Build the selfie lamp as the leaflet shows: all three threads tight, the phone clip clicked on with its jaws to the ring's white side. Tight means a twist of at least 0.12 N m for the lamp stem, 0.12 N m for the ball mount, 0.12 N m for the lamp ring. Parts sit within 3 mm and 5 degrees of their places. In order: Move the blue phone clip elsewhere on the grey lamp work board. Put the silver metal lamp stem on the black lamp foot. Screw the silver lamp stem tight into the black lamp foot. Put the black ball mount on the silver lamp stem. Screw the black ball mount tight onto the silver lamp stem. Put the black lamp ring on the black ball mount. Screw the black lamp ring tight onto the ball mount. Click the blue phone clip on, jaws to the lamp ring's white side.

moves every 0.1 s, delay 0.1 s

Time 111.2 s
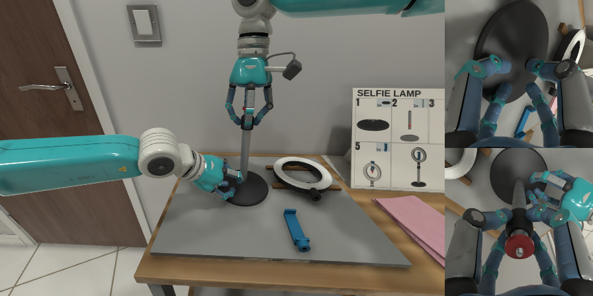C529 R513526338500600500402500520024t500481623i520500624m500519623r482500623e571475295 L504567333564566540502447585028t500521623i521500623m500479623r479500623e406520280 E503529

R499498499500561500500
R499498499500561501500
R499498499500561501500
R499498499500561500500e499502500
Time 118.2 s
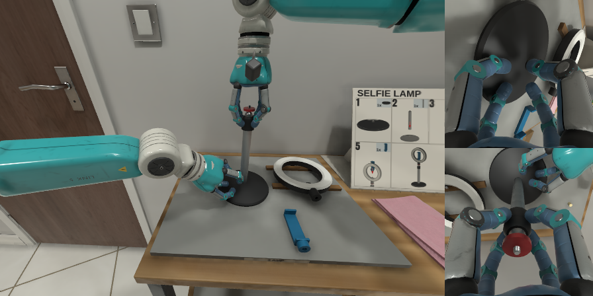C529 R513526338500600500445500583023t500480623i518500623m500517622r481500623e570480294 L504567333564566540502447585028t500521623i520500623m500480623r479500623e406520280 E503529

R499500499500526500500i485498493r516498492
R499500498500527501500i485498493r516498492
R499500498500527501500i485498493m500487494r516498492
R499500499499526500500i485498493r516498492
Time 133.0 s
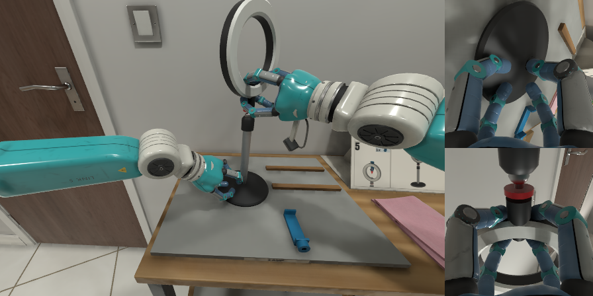C529 R514509337431498572450429450031t500476622i524500622m500520622r480500622e606526256 L504568333564566540502447585028t500521623i521500623m500479623r479500623e406521280 E503529

R498500500500514500500i475497487m501481491r517497492
R498500501500517500500i475497487m501481491r517496492
R499500500500518500500i475497487m501481491r517496492
R499500500500518500500i475497487m501481491r517496492
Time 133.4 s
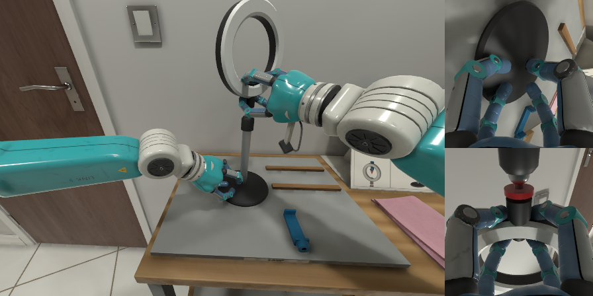C529 R513509338445497584442429460031t500476622i524500622m500520622r480500622e594536250 L504568333564566540502447585028t500521623i521500623m500479623r479500623e406521280 E503529

R499499501499514500500i475497487m501481491r517496492
R499499501499509500500i474497487m501481491r517496492
R500499501500505500500i474497487m501481491r517496492 Lm500484503
Ri474496486m501481491r517496492
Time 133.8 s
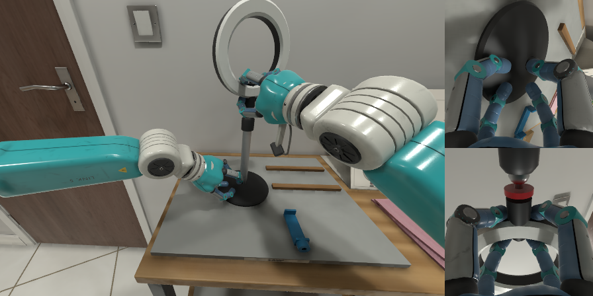C529 R513509337463498593435429472031t500476622i524500622m500520622r480500622e580543244 L504568333564566540502447585028t500521623i521500623m500479623r479500623e406521280 E503529

Ri474496486m501481491r517496492
Ri474496486m501481491r517496492
Ri474496486m501482491r517496492
R500498501i474496486m501482491r517496492
R500496501i474496486m501482491r517496492
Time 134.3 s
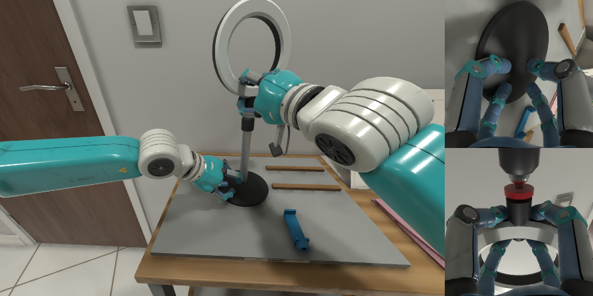C529 R513509337464497593435429473031t500476622i524500622m500520622r480500622e579544243 L504568333564566540502447585028t500521623i521500623m500479623r479500623e406521280 E503529

Ri474496486m501482491r516496492 Li504500501
Ri474496486m501482491r516496492
Ri474496486m501482491r516496492 Lm500485504
Ri474496486m501482491r516496492
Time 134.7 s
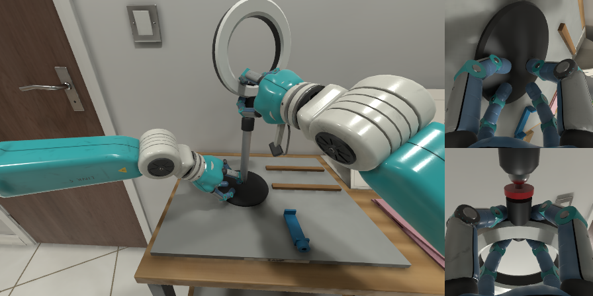C529 R513509337464498593434429474031t500476622i524500622m500520622r480500622e579544243 L504568333564566540502447585028t500521623i521500623m500479623r479500623e406521280 E503529

Ri474496486m501482492r516496493
Ri474496486m501482492r516496493
Ri474496486m501482492r516496493
Ri474496486m501482492r516496493 Li504500502
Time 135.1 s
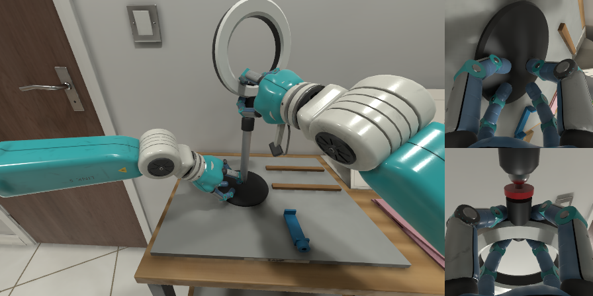C529 R513509337464498593434429474031t500476622i524500622m500520622r480500622e579544243 L504568333564566540502447585028t500521623i521500623m500479623r479500623e406521280 E503529

R500499500500500500500i474496486m501482492r516496493
Ri474496486m501482492r516495493 Lm500485505
Ri474496485m501482491r516495492
Ri474496485m501482491r516495492
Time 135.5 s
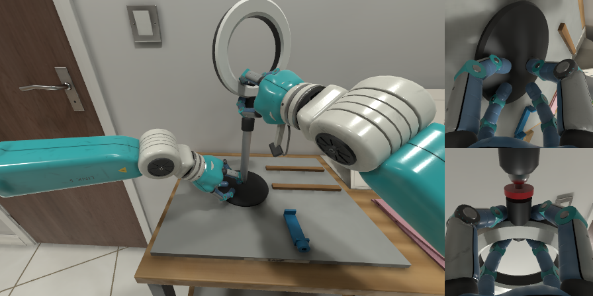C529 R513509337464498593434429473031t500476622i524500622m500520622r480500622e579544243 L504568333564566540502447585028t500521623i521500623m500479623r479500623e406521280 E503529

Rt500512495i478498489m501486493r513497494
R500498501t500505498i491499497m500494498r505498498
R499497501t500499500i501500500m500501500r499500500
R499496501t500498500i502500500m500502500r498500500
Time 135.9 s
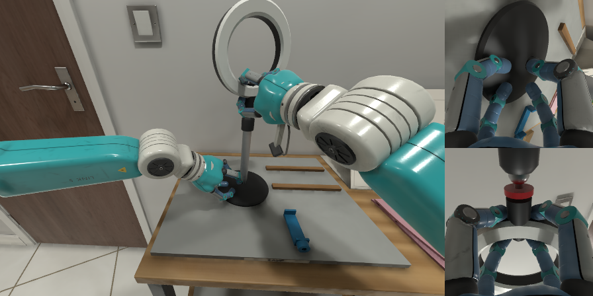C529 R513509337464498593434429474032t500475622i524500623m500521622r479500623e579544243 L504568333564566540502447585028t500521623i521500623m500479623r479500623e406521280 E503529

Rt500497500i503500500m500503500r497500500 Li504500501m500485504
Rt500497500i503500500m500505500r496500500
Rt500488500i511500500m500516500r484500500
R500498501t500478500i521500500m500522501r478500501
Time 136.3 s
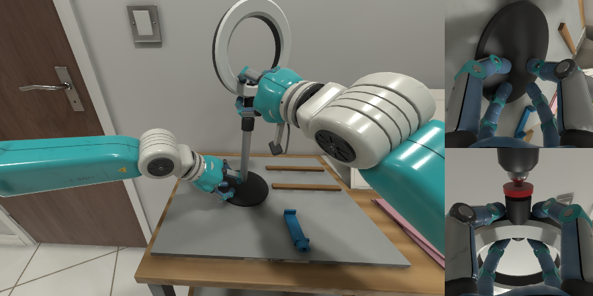C529 R513509337464498593434429474040t500471623i529500623m500525622r476500623e578544244 L504568333564566540502447585028t500521623i521500623m500479623r479500623e406521280 E503529

Rt500472499i528500499m500527500r473500500
Rt500475500i527500500m500528500r472500500
Rt500476500i526500500m500528500r472500500
Ri518500500m500522500r478500500
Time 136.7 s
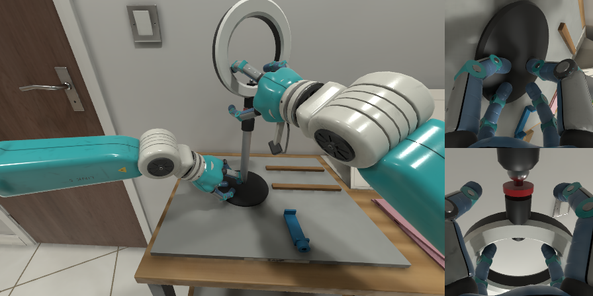C529 R513509338464498593434429473102t500440623i558500624m500556624r445500624e578544244 L504568333564566540502447585028t500521623i521500623m500479623r479500623e406521280 E503529

Rt500493500r487500499
Rt500497500m500507499
Rm500508497r493500497
Rt500499500m500509496r492500497
R501499499m500510496r491500496
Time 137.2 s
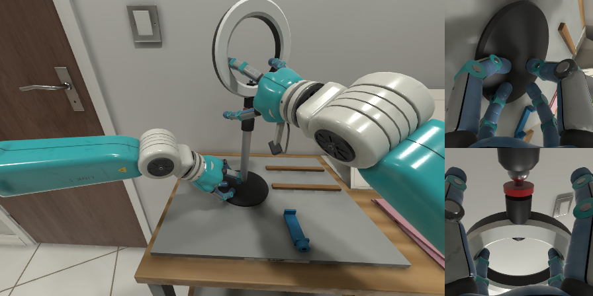C529 R513509338464498593434429473126t500427623i573500623m500567626r433500625e578544244 L504568333564566540502447585028t500521623i521500623m500479623r479500623e406521280 E503529

R506499487m500511495r490500496
R512498474500500499500m500511495r489500495
R525488471500500487500m500513494r488500495 Li504500501
R537477476500499472500m500514494r487500494 L498509499
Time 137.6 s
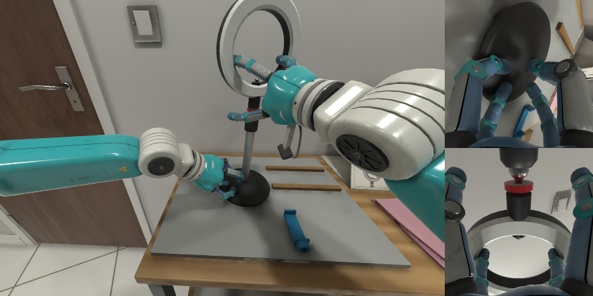C529 R516508331464499593433431473126t500427623i573500623m500567625r434500625e581545240 L505567333564565540502446584028t500521623i519500622m500479623r479500623e407521280 E503529

R540467488500496461500m500512494r487500494 L499508500
R535463499500494455500m500498501r500500501 Li502500501m500485503
R526462505500491453500m500494503r505500503 L499505500
R517462507500488453500m500493503r507500503
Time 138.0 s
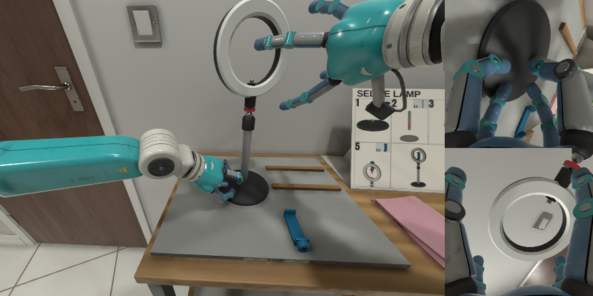C529 R532495327464520591408480468126t500427623i573500623m500579620r421500621e607525256 L504568333564566540502447585028t500521623i521500623m500479623r479500623e406521280 E503529

R506461509499485454500 L499506500
R495463510499483455500m500498501
R484466510498480456500e487426534 Lm500486504
R476469510498477458500e476436530
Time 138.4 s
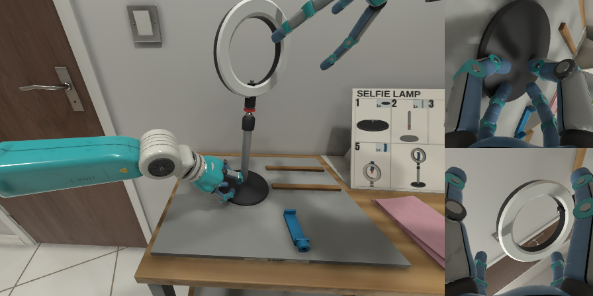C529 R533480330467545583424539448126t500427623i573500623m500573623r428500623e617488274 L504568333564566540502447585029t500521623i521500623m500479623r479500623e407521280 E503529

R471471511497474459500e468442527 Li502500502
R468474512497472461500
R463475512497469463500
R458474511497468466500
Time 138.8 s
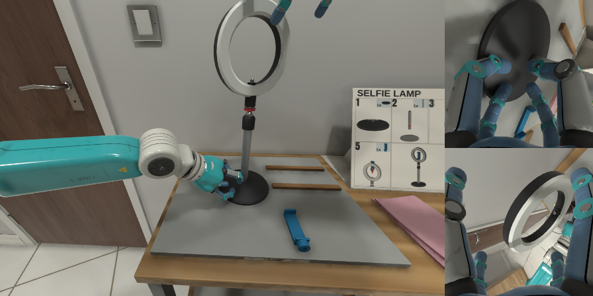C529 R522470334471565570474565429126t500427623i573500623m500573623r427500623e604463285 L504568333564566540502447585029t500521623i521500623m500479623r479500623e406521280 E503529

R458482510497474474500
R463493509498481482500
R479507507499489491500 Li503500501
R493515504500496497500 Lm500487504
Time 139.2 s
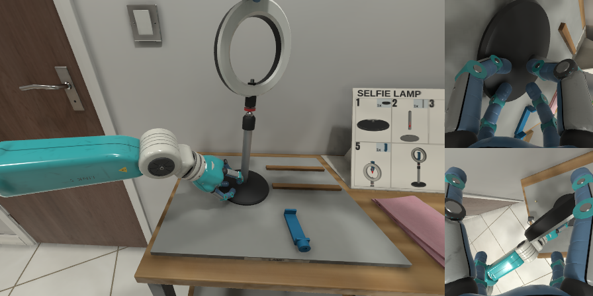C529 R504464339476580555532560427126t500427623i573500623m500573623r427500623e583449291 L504568333564566540502447585029t500521623i520500623m500479623r479500623e407521280 E503529

R500513502 L499506499
hold
hold
hold
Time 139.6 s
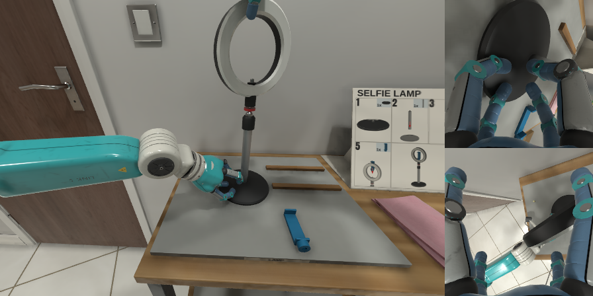C529 R503469339476580555533560427126t500427623i573500623m500573623r427500623e582451292 L504568333564566540502447585028t500521623i520500623m500479623r479500623e406521280 E503529

Li504500501
hold
R497499501
R489498502
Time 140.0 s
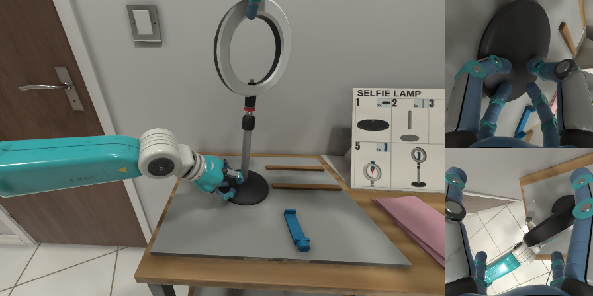C529 R503469339476580555533560427126t500427623i573500623m500573623r427500623e582451292 L504568333564566540502447585028t500521623i520500623m500479623r479500623e406521280 E503529

R482498508
R478497519
R484496530
R494496540 Li504500502
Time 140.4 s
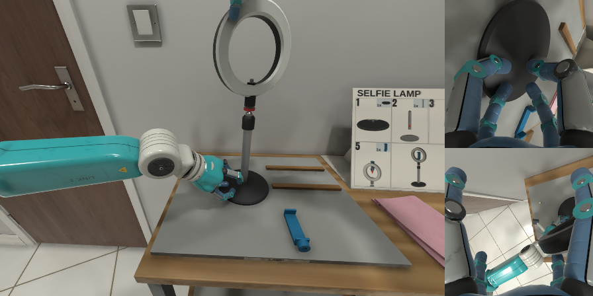C529 R496468345476580554533560427126t500427623i573500623m500575622r427500623e574450293 L504568333564566540502447585028t500521623i521500623m500479623r479500623e406521280 E503529

R508497542m500497501
R523497538
R534497526 Lm500487505
R543499511
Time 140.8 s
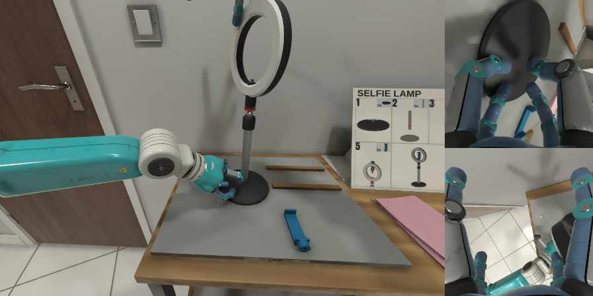C529 R501468361476580554533560427126t500427623i573500623m500573623r427500623e569450293 L504568333564566540502447585028t500521623i520500623m500479623r479500623e407521280 E503529

R543501494 Lm500487504
R537502478
R525500466m500501500
R511499457
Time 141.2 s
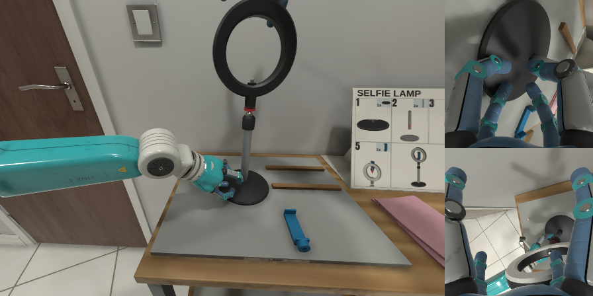C529 R518468357476580555533560427126t500427623i573500623m500571624r427500623e584453292 L504568333564566540502447585028t500521623i520500623m500480624r479500623e406521280 E503529

R495499457m500502499
R478500463
R466499475 Li505500501
R459498489
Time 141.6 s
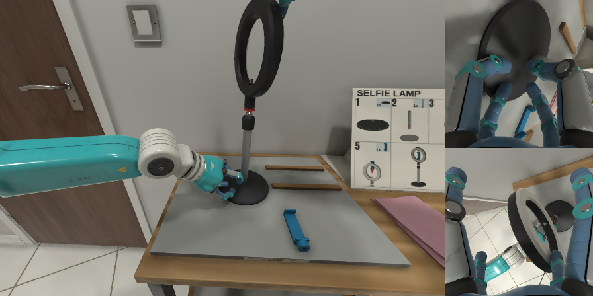C529 R513468340475580555533560427126t500427623i573500623m500572623r427500623e591453290 L504568333564566540502447585028t500521623i520500623m500480624r479500623e406521280 E503529

R460499505
R464499521
R473499535 Lm500486503
R487499544
